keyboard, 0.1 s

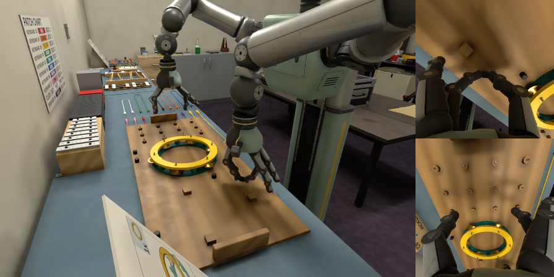R -145 301 904, 0 100 0, 93 0 35, 100, tips 0 -60 145, 23 100 131, 0 58 147, -23 103 129. L 94 373 545, 3 100 -2, -90 3 42, 8, tips 0 15 145, 23 -78 146, 0 -12 146, -23 -86 142. Base. Camera 1239, 0 43 90, 100 0 0

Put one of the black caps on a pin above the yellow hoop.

L> d2 r1 s6 x8
